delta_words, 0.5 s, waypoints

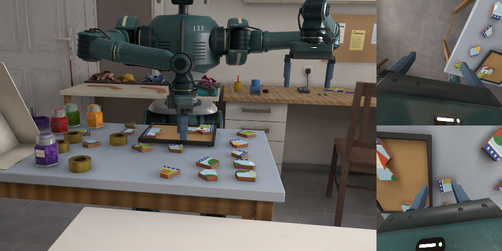R -14 292 971, 0 100 1, 15 1 -99, 57. L 358 140 997, 0 100 0, -100 0 3, 110. Base. Camera 343, 0 27 96, 100 -2 0

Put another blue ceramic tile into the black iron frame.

R left 5 down 6 near 22 tipaway 0 L left 1 B500500500
